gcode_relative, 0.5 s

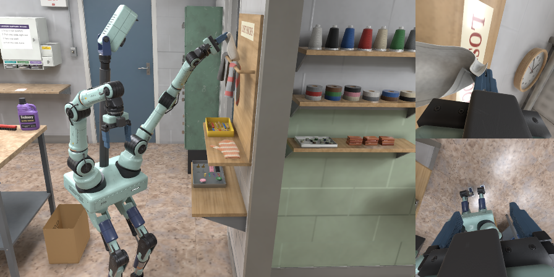R 286 -174 1182, 0 0 -100, 0 -100 0, 94. L 249 573 1589, 48 66 58, -42 -40 81, 2. Camera 1430 -900 1712, -61 70 -36, 74 67 3

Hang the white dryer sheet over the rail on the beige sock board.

T1 G91 G1 X0.0 Y-0.1 Z0.0
T2 G91 G1 X-13.0 Y-13.3 Z-104.2 A-8.1 B8.3 C0.9 S0.1
